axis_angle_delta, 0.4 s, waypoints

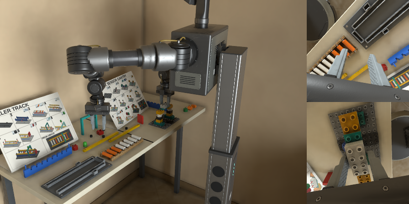R 343 -313 127, 0 -1 -100, -99 16 0, 39. L 441 300 208, 0 0 -100, 92 39 0, 41. Base. Camera -340 1410 855, 38 -85 -36, -91 -41 2

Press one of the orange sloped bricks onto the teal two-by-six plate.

right position: 0.3 0.0 1.4; rotation: -0.34 0.08 0.94 1.1; gripper: 4.6
left position: 0.0 0.0 0.0
base: 0.0 0.0 0.0
